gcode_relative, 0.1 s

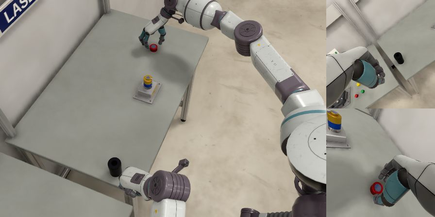R 803 -761 44, -1 -1 -100, 83 56 -1, 53, tips 22 22 153, 30 94 155, 5 95 155. L 617 111 233, 0 0 -100, -98 22 0, 0, tips 21 -51 153, 30 -66 154, 6 -64 154. Camera 479 463 1243, 11 -56 -82, -97 -25 4

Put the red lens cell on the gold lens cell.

T1 G91 G1 X-0.3 Y0.3 Z-5.7 A0.0 B0.0 C0.0 S53.0
